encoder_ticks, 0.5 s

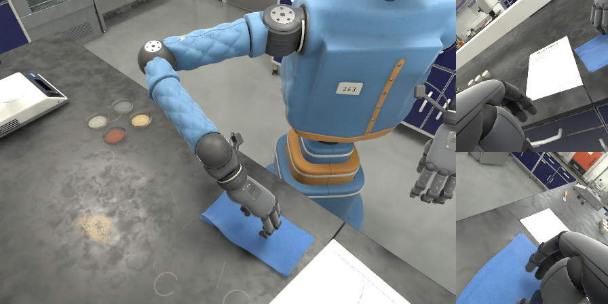R joints 85 79 -86 112 103 -49 -32, 480 -334 55, 0 0 -100, 56 83 0, 39, tips 17 19 124, 26 74 125, 6 75 125, -15 75 121. L joints 94 29 -77 126 58 -87 67, 463 25 154, -1 0 -100, -89 45 0, 60, tips 17 -9 124, 27 -85 125, 6 -85 124, -16 -85 121. Torso joints 262. Camera 870 -415 738, -66 2 -75, 4 100 -1
3019,2952,1074,3318,3216,1494,1683,39,17,19,124,26,74,125,6,75,125,-15,75,121,3117,2376,1171,3478,2703,1057,2815,60,17,-9,124,27,-85,125,6,-85,124,-16,-85,121,262

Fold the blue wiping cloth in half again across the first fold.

2998,2964,1062,3339,3162,1541,1752,58,17,9,124,27,84,125,6,84,125,-16,85,121,3117,2376,1171,3478,2703,1057,2815,60,17,-9,124,27,-85,125,6,-85,124,-16,-85,121,262
